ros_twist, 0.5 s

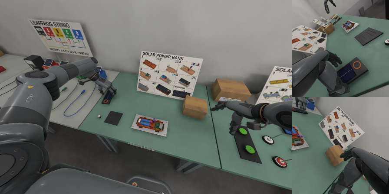R 437 -270 183, 0 0 -100, 94 34 0, 96, tips 17 -13 122, 29 106 123, 6 107 125, -18 107 121. L 603 411 32, 0 0 -100, -9 100 0, 69, tips 17 -4 124, 27 -90 125, 6 -90 125, -13 -40 67. Base. Camera 128 17 594, 66 14 -74, 21 -98 0

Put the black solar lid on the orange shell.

right_twist: {linear: {x: 0.000, y: 0.000, z: 0.000}, angular: {x: 0.00, y: 0.00, z: 0.00}}
right_gripper: {position: 0.096}
right_thumb: {thumb_x: 0.000, thumb_y: 0.000, thumb_z: 0.000}
right_index: {index_x: 0.000, index_y: 0.000, index_z: 0.000}
right_middle: {middle_x: 0.000, middle_y: 0.000, middle_z: 0.000}
right_ring: {ring_x: 0.000, ring_y: 0.000, ring_z: 0.000}
left_twist: {linear: {x: -0.001, y: -0.001, z: -0.022}, angular: {x: 0.00, y: 0.00, z: 0.00}}
left_gripper: {position: 0.070}
left_thumb: {thumb_x: 0.000, thumb_y: 0.014, thumb_z: 0.000}
left_index: {index_x: 0.000, index_y: -0.006, index_z: 0.000}
left_middle: {middle_x: 0.000, middle_y: -0.006, middle_z: 0.000}
left_ring: {ring_x: 0.000, ring_y: 0.000, ring_z: 0.004}
cmd_vel: {linear: {x: 0.000, y: 0.000}, angular: {z: 0.000}}
